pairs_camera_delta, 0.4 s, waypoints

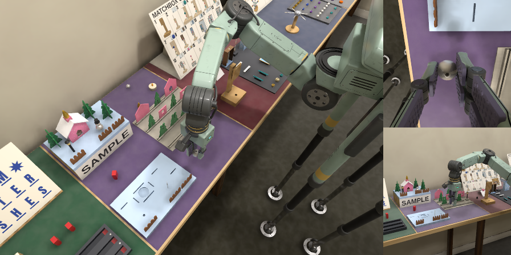R 15 77 830, 0 58 82, -78 -51 36, 23. Base. Camera 827, 0 -58 -82

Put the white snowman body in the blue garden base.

position x=+0 y=+0 z=+0 grip=-23 | base forward=+15 left=+39 turn_left=+0.0
